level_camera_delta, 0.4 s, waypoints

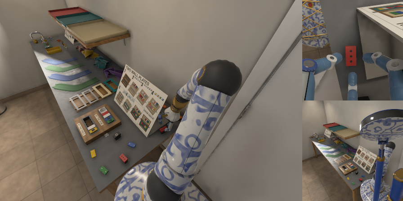R 89 681 471, -27 96 -3, -1 3 100, 43, tips 0 -31 147, 26 15 146, -23 14 146. Base. Head -39 45. Camera 744, 0 70 71, 100 0 0

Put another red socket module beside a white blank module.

R499528499500500500499t500500500i500501500m500500500 B500500500
